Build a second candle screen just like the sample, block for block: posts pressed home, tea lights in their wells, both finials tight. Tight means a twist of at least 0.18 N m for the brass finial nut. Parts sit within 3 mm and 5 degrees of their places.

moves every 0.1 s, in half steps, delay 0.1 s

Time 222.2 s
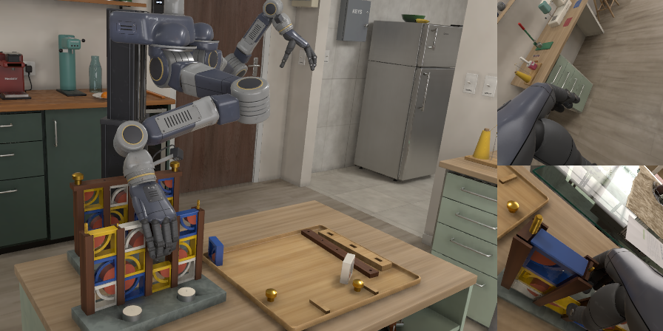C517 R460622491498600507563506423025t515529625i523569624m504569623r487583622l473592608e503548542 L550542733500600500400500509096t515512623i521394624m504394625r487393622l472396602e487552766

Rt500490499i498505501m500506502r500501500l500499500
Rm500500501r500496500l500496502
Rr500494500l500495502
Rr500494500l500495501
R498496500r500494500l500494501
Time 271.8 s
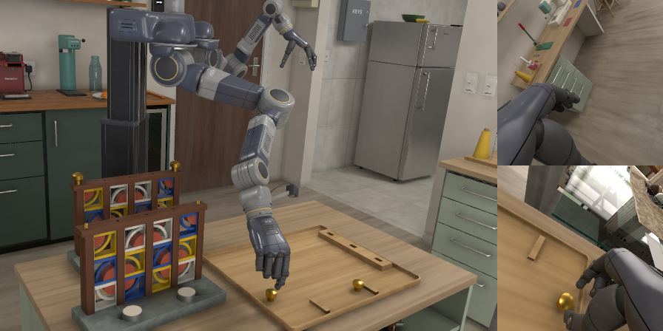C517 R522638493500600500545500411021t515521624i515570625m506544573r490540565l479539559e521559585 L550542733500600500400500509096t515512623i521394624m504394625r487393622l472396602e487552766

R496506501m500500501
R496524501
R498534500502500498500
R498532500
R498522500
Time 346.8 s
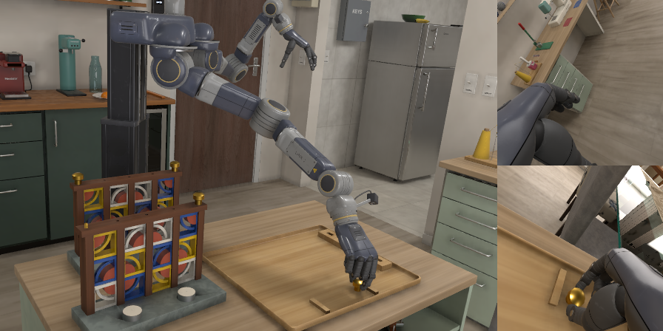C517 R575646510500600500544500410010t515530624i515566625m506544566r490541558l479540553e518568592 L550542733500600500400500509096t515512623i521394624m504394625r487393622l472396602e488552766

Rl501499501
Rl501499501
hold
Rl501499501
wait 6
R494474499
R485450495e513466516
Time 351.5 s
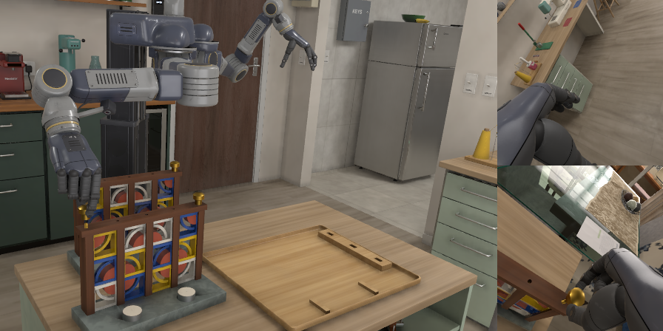C517 R429591465500600499564499423010t515530624i515566625m506544564r490541557l479539553e473538522 L550542732500600500400500509096t515512623i521394624m504394625r487393622l472396602e488552766

hold
hold
R500498502
R499498504
hold
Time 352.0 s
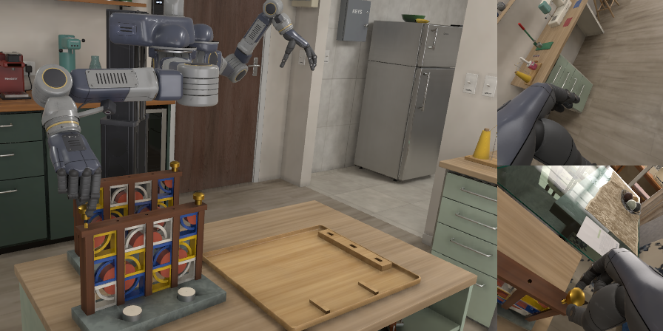C517 R429591465500600499564499423010t515530624i515566625m506544564r490541557l479539553e473538522 L550542732500600500400500509096t515512623i521394624m504394625r487393622l472396602e488552766

hold
hold
R498502500
R498506500502500500500
R498508500
R498508500
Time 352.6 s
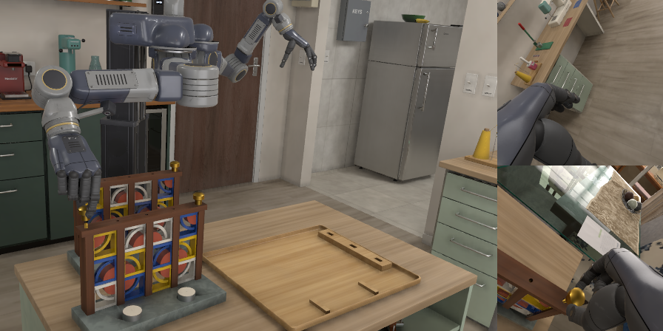C517 R429592465500600500564500423010t515530624i515566625m506544564r490541557l479539553e473539522 L550542732500600500400500509096t515512623i521394624m504394625r487393622l472396602e488552766

R498508502
R498508502
R498508502
R498508500
R498504500
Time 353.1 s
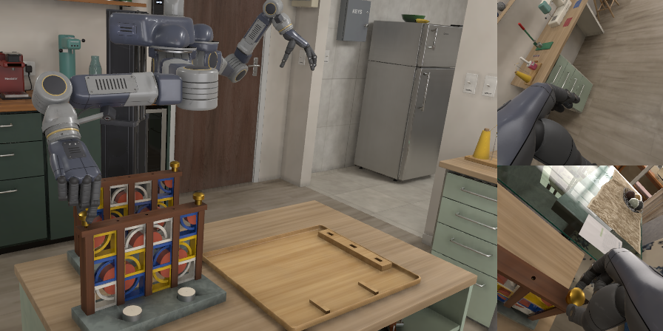C517 R429595465500600500564500423010t515530624i515566625m506544564r490541557l479539553e473541522 L550542732500600500400500509096t515512623i521394624m504394625r487393622l472396602e488552766

R498500500
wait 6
R498498500500500498500t500503500i501498500m500500510r500499508l500500506
R500498500t500507498i501494499m500500508r500499507l500501504
Rt501512497i502490498m500501503r500500502l500502501
Rm500500497r500500497l501500497
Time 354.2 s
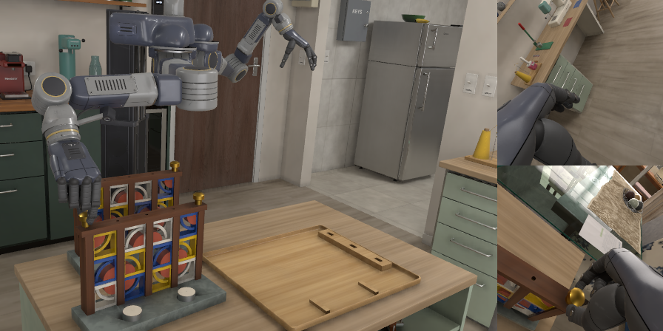C517 R429595465500600500564499423010t515529624i515566625m507543571r490540563l479539557e473541522 L550542732500600500400500509096t515512623i521394624m504394625r487393622l472396602e488552766

Rm500500497l500500498
Ri501490497m500500497r500500497l500500498
Rt501510498i501491498m500500501r500500501l500500501
Rt500500499i500501500m500500503r500500503l501500502
Rt500495500i501505500m500500504r500500504l501499503
Rt496496500i504504500m500500504r500500503l500500503
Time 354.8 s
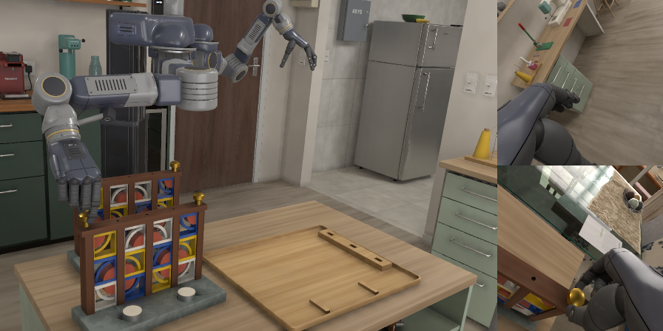C517 R429595465500600500564499423012t515528624i516566625m507543569r491540562l479539556e473541522 L550542732500600500400500509096t515512623i521394624m504394625r487393622l472396602e488552766

Rt490500500i510501500r500500502l500500502
Rt485505500i513496500m500500502r500500502l500500502
R496500503t486508500i513493500m500501502r500500502
Rt493509500i506492500r500500502
Rt503510500i499490499l500500501
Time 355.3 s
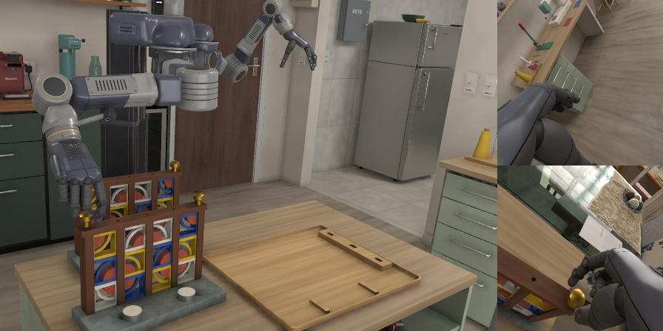C517 R429595465500600500564499423009t499530625i531564625m507544573r491540565l479539559e473541522 L550542732500600500400500509096t515512623i521394624m504394625r487393622l472396602e488552766

Rt509512499i494488497m500500501r500500501
Rt511508500i494491498
Rt510506499m500500501r500500501l501500501
Ri494494497
Rt511506498i494494497m500500501
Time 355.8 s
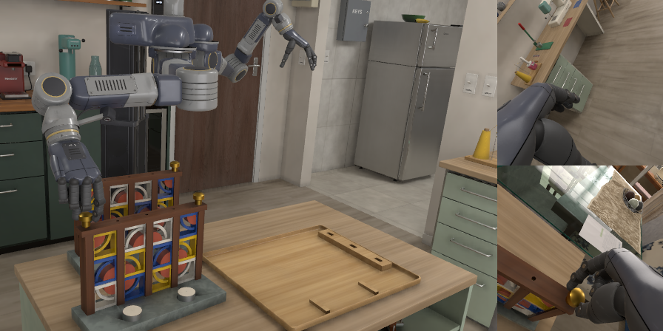C517 R429595465500600500564499423001t502535625i528559626m507544575r491540567l479539561e473541522 L550542732500600500400500509096t515512623i521394624m504394625r487393622l472396602e488552766

Rt512507498i494494497
Rt512508497i493493497
Rt512509497i493492497
Rt512511497i494491497
Ri496490497
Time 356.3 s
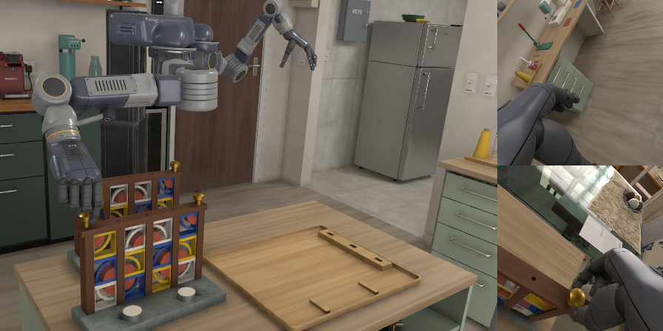C517 R429595465501600500564499423010t511529625i518564626m507544575r491540567l480539561e473541522 L550542732500600500400500509096t515512623i521394624m504394625r487393622l472396602e488552766

Rt505501500i497501500
Rt503498499i498503500
Rt502496499i499505500r500500501
Rt500497499i502504499
Rt493499500i508502500
